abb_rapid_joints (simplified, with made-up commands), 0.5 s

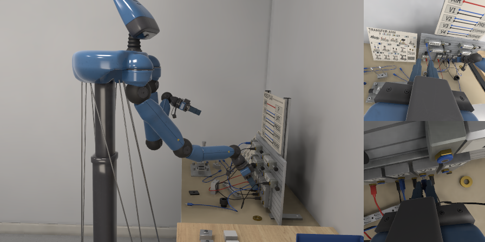R joints -30 34 53 -18 -60 35, 674 60 115, 54 0 -84, 1 -100 0, 14. L joints 72 9 138 70 -103 -32, 375 468 448, 92 -13 -38, -14 -99 1, 19. Torso joints 770. Base. Camera 286 -1824 785, -1 99 -17, 100 1 3
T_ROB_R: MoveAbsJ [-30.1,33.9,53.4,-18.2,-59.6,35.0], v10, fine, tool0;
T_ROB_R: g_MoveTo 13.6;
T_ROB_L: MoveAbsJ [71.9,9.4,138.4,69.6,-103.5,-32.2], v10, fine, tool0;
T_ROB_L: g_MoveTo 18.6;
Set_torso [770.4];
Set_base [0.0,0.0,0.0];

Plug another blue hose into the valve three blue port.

T_ROB_R: MoveAbsJ [-29.8,34.8,51.8,-18.6,-58.5,35.3], v20, fine, tool0;
T_ROB_R: g_MoveTo 0.0;
T_ROB_L: MoveAbsJ [71.6,9.4,138.4,69.4,-103.4,-32.2], v10, fine, tool0;
